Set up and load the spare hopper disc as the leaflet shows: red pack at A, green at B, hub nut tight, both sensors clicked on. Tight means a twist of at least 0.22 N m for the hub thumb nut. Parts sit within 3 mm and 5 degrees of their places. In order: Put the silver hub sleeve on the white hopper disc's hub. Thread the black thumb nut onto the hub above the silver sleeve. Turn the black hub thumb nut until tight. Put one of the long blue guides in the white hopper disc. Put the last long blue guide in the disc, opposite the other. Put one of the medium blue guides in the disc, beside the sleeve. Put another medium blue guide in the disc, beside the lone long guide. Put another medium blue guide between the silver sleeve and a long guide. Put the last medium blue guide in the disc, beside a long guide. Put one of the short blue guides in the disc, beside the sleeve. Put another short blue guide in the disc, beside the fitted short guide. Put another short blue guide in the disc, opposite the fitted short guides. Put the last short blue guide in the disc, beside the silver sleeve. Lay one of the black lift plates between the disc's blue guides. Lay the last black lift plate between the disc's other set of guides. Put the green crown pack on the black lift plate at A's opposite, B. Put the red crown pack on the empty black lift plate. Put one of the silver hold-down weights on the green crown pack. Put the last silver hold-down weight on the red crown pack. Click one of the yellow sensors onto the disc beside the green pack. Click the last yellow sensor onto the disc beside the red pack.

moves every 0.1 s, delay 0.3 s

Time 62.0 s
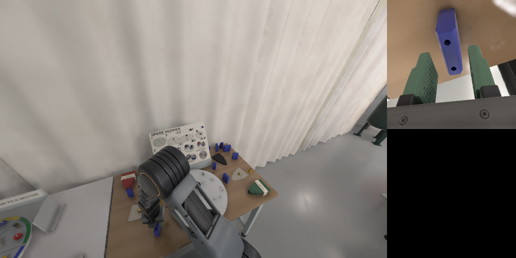C533 R451691326500600500599500511039e481565304

R500514500
R499518501
R500518501
R500515500
R500511500
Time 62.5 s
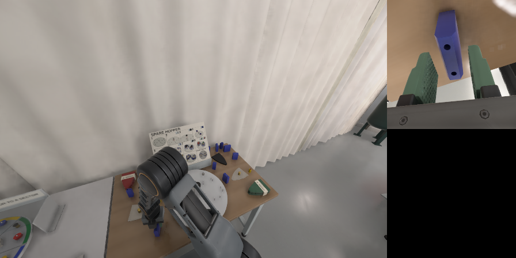C533 R451694326500600500599500510039e479567305

R499506500
hold
hold
R500499500500500500473
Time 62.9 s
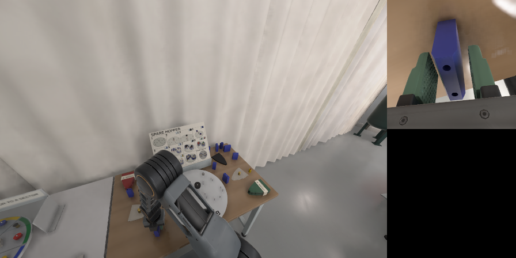C533 R451701326500600500599500510039e476572308

hold
hold
hold
hold
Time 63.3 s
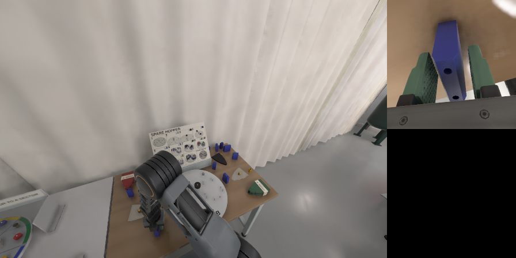C533 R451701326500600500599500510039e476572308

hold
R500499500
R501490500
R502479501
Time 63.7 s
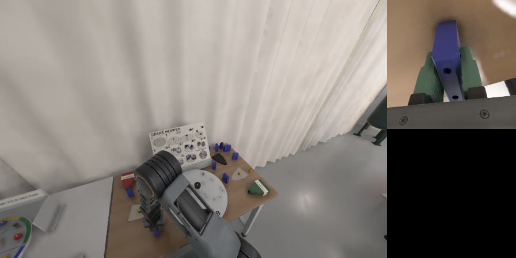C533 R451701326500600500599500510022e476572308

R506469502
R511464504500503500500
R523472509499509499500
R533483514499515499500
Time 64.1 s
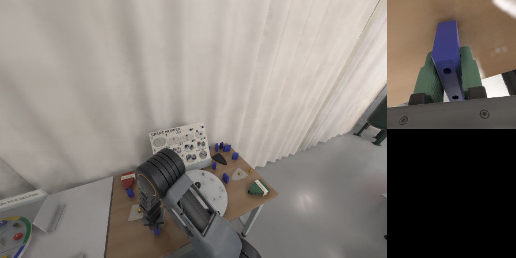C533 R452695326500600500599500510022e478569306

R538491517500517500500
R539494517501517500500
R538495517501518500500
R538496517500518499500
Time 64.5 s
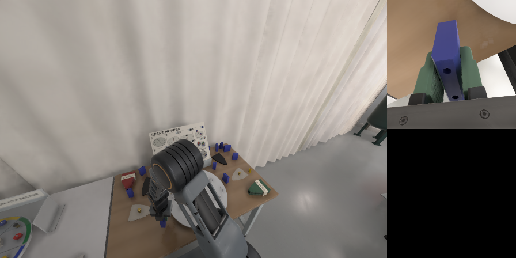C533 R463684331500600499600500494022e489559304

R539496518500517499500
R540496518500517500500
R540496517500518500500
R540496517500517499500
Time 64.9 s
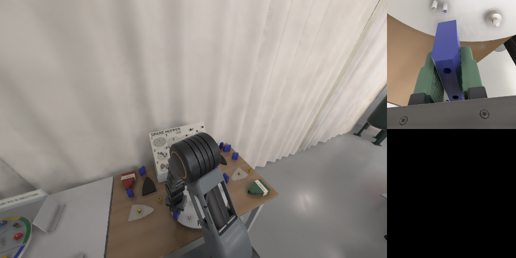C533 R480682338500600500594500467022e500556307

R539497518500517499500
R539497518500518499500
R539496518501518499500
R540495517501517500500
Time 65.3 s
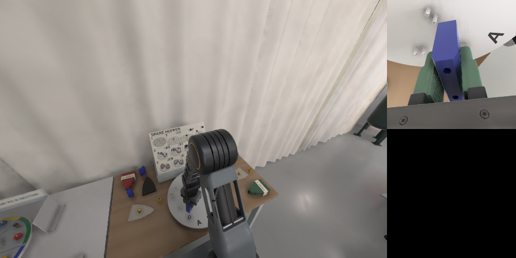C533 R498681346499600500583500444022e510554310

R540496516500517500500
R541497517500518499500
R539499518500517499500
R536502517500515499500
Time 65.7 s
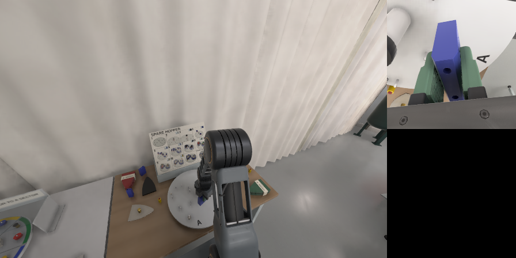C533 R515679353499600500564501423022e519554313

R529506514500512499500
R522510511500509500500
R513512506
R506512502
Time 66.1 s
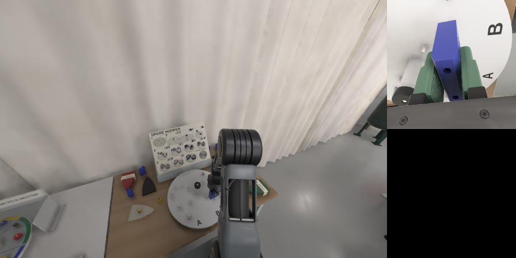C533 R532679360500600500544500410022e528556316

R502507500
hold
hold
hold
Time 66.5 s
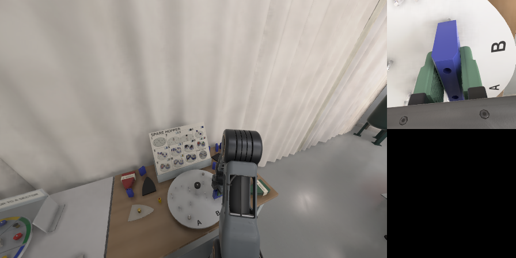C533 R537684362500600500538500408022e532560321

R499501501500500499500
R500502501
R500503500
R500504500501500500500
R500505500
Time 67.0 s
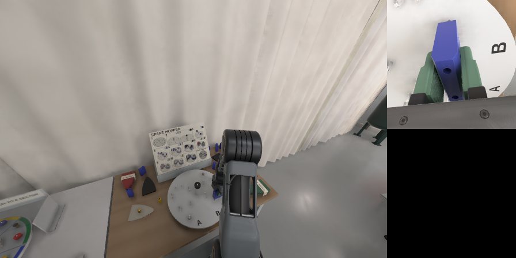C533 R537684362500600500539500408022e532560321

R500506499
R500505500
R500505500
R500505500
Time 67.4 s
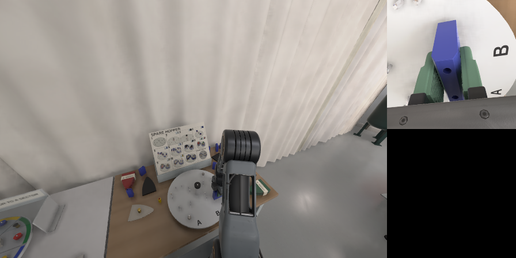C533 R537686362500600501539500408022e532561323

R500506500
R500505500
R501504500
R501504500
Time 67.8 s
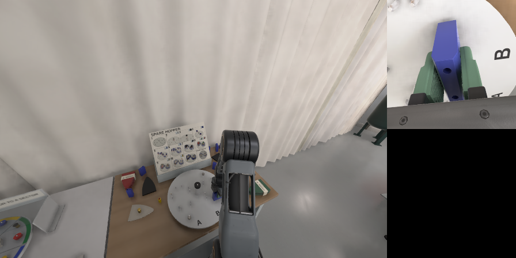C533 R537689362500600501538500408022e532563324

R501505500
R501505500
R500506500
R500500500
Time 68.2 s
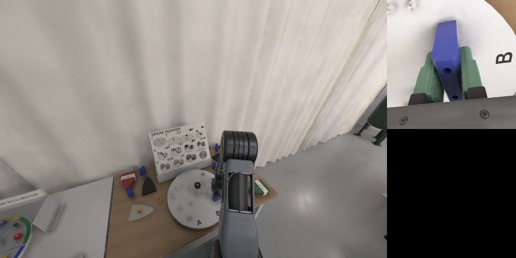C533 R537691362500600501539500408022e532564326

hold
hold
hold
hold
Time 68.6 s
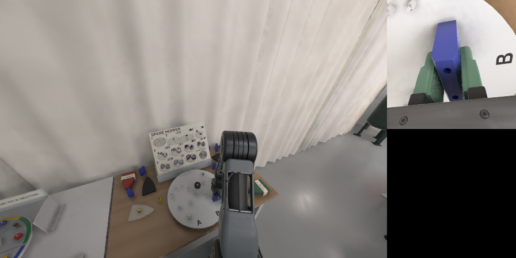C533 R537691362500600501538500408022e532565326

hold
R501500500500500500515
R501500500500500500512
hold
hold
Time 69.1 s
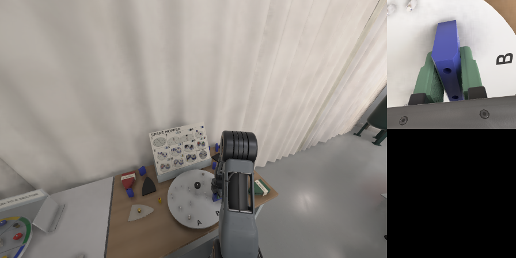C533 R537691362500600501538501408022e532565326

hold
hold
R499498500
R499488500
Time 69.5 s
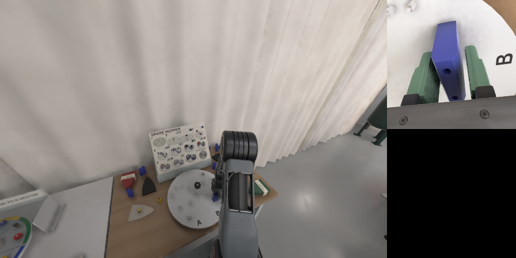C533 R537691362500600501538501408034e532565326

R498476500
R495466501500499500500
R487463504499497500505
R470475509499494500500
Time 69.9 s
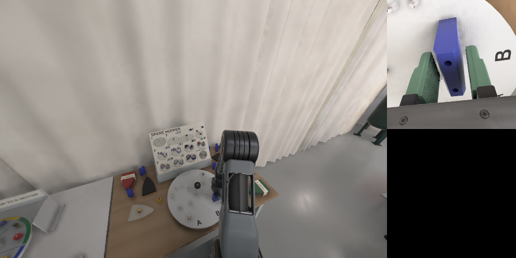C533 R537688362500600501538501408034e532563324

R455490514500491500500
R449498515500489500500
R449501514500488500500
R449503514500488500500
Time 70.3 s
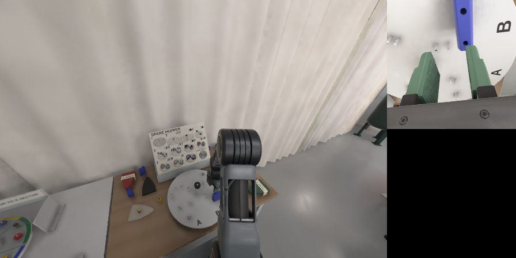C533 R527675365500600501544500410034e527556316

R448504516500489501500
R447504516499489501500
R446503515500489501500
R446503515500489501500
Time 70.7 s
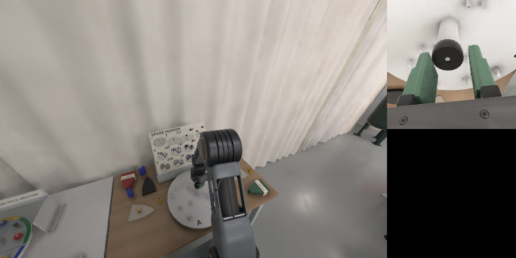C533 R505675371501600501560500420039e517559319

R447503516500488500500
R448503517500488500500
R449503516500489501500
R452505514500490501500
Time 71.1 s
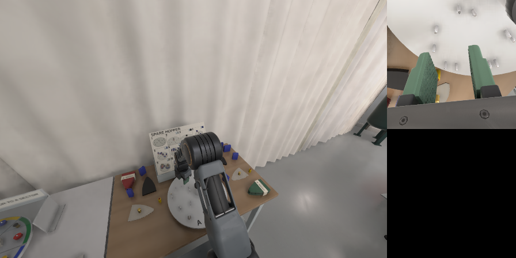C533 R481676378501600500572500431039e505565323

R457509513500491501500
R468514510500493501500
R479518506500496501500
R490517503
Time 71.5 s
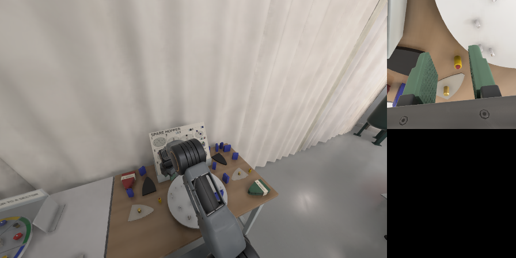C533 R459678385501600500583500444039e494575327

R498513501
R501507500
hold
hold
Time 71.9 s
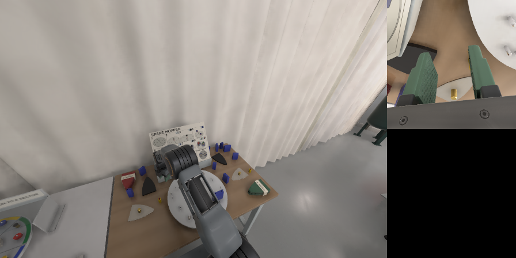C533 R451685388500600499586500448039e488584330

hold
B500500497
B500500489
B500500477
R501500501 B500500465
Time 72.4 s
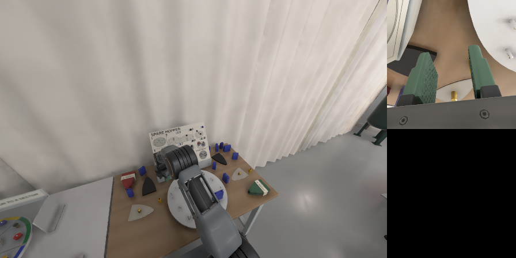C533 R451686388500600500585500448039e488585331

B500500455
B500500447
B500500440
R501500501 B500500433
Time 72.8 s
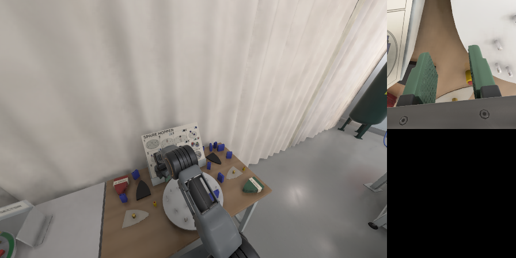C533 R452686388500600500585500448039e487585330

B500500428
B500500425
B500500423
B500500423
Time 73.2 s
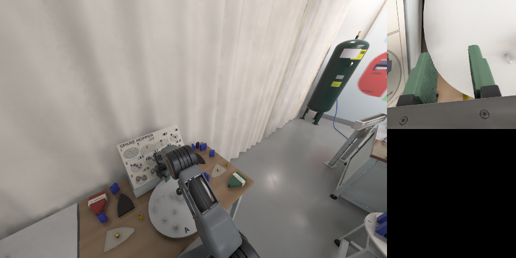C533 R452686388500600500585500448039e486585330

B500500424
B500500429
B500500434
B500500440
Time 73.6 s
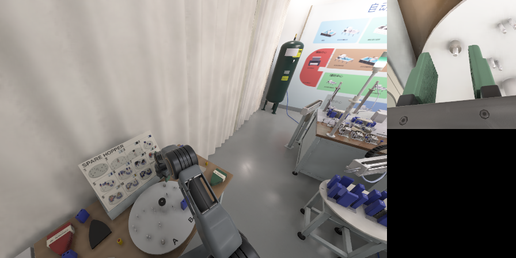C533 R452686388500600500585500448039e486585329

B500500448
B500500458
R499500499 B500500467
B500500477
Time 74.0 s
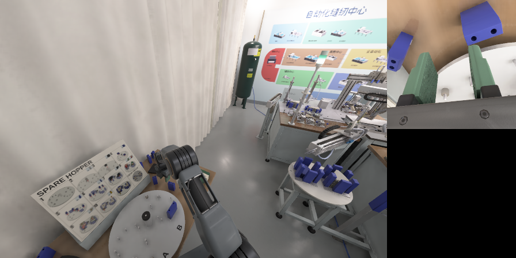C533 R452686388500600500585500448039e487585330

B500500489
R499500499 B505500498
B518500501
B532500501
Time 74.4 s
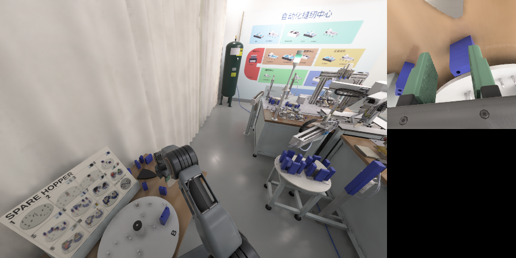C533 R452686388499600500585500448039e488585330

B538500501
B533500501
B520500501
hold
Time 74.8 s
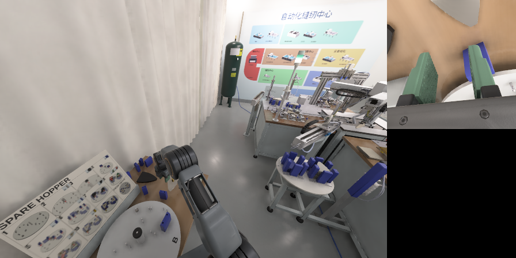C533 R451686388499600500586500448039e489585328

hold
B501500500
B503500499
B504500499
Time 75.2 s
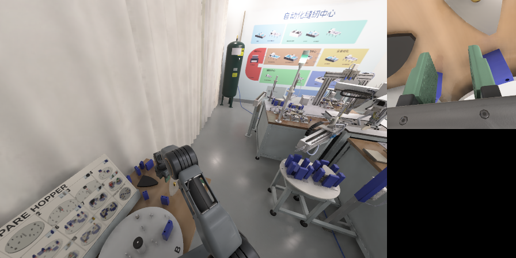C533 R451686388500600500585500448039e488585331

B505500500
B506500500
B507500500
B507500500
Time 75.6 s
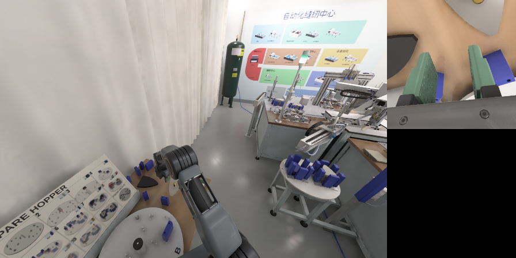C533 R451686388500600500585500448039e488585330

B508500500
B509500500
B510500500
B510500500
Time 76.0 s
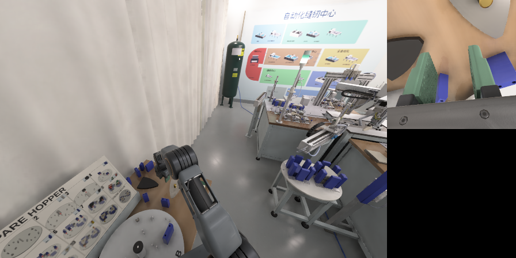C533 R451686388500600500585500448039e488585330

B510500500
B510500500
B510500500
B510500500
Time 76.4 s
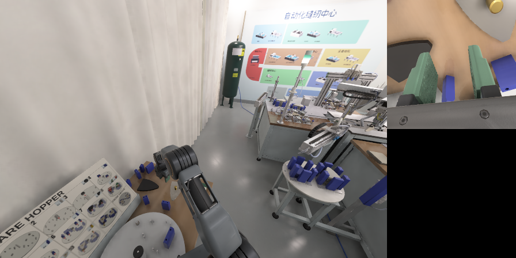C533 R451686388500600500585500448039e488585330

B511500500
B511500500
B510500500
B509500500
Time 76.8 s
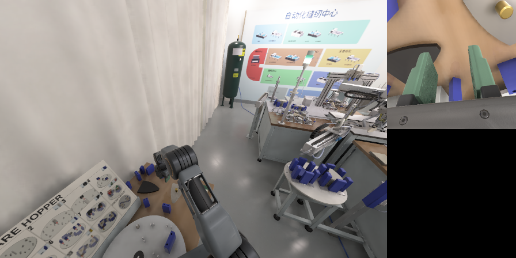C533 R451686388500600500585500448039e488585330

B509500500
B509500500
B508500500
B507500500
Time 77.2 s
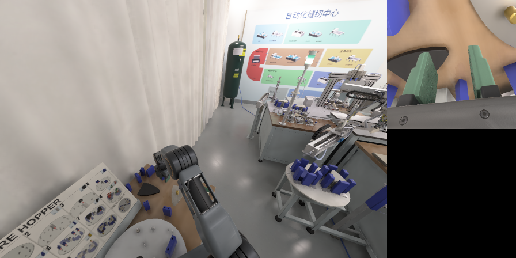C533 R451686388500600500585500448039e488585330

B506500500
B506500500
B505500500
B504500500
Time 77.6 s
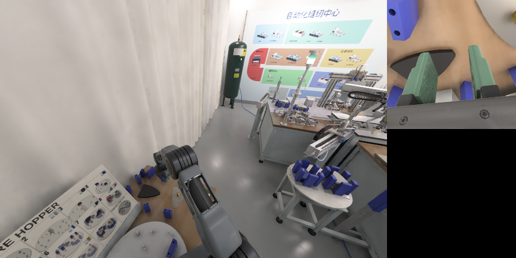C533 R451686388500600500585500448039e488585330

hold
B502500500
hold
hold
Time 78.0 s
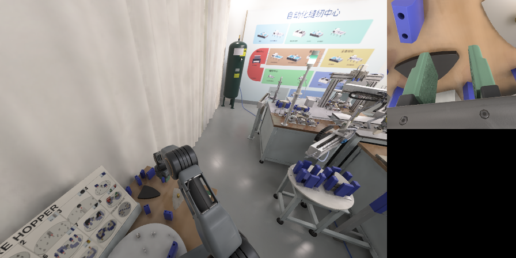C533 R451686388500600500585500448039e488585331

hold
hold
B501500500
hold
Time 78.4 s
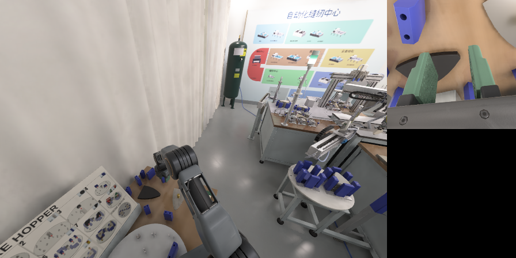C533 R451686388500600500585500448039e488585331

B502500500
B503500500
B503500500
B503500500
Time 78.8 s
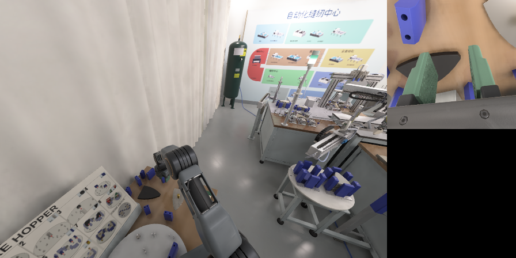C533 R451686388500600500585500448039e488585331

B503500500
B503500500
B504500500
B504500500
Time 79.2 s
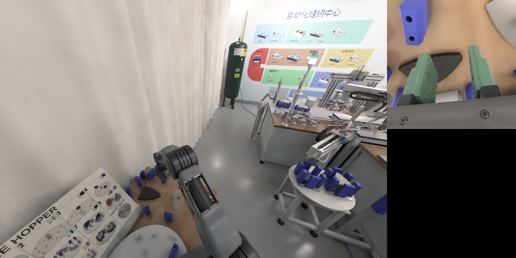C533 R451686388500600500585500448039e488585331

B504500500
B505500500
B505500500
B505500500
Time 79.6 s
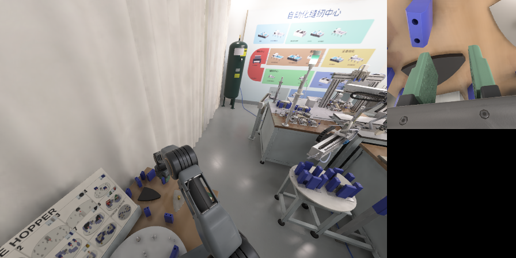C533 R451686388500600500585500448039e488585330

B505500500
B505500501
B505500500
B505500500
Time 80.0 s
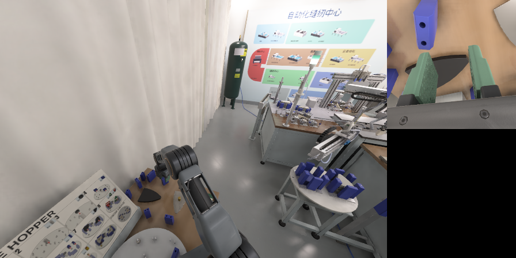C533 R451686388500600500585500448039e488585330

B505500500
B505500500
B505500500
B505500500
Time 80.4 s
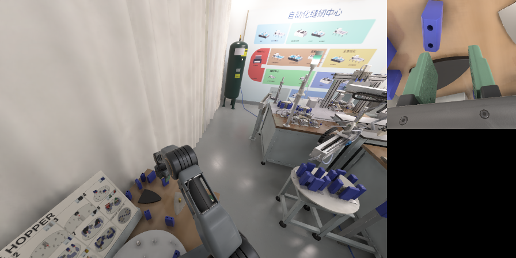C533 R451686388500600500585500448039e488585330

B506500500
B506500500
B505500500
B505500500
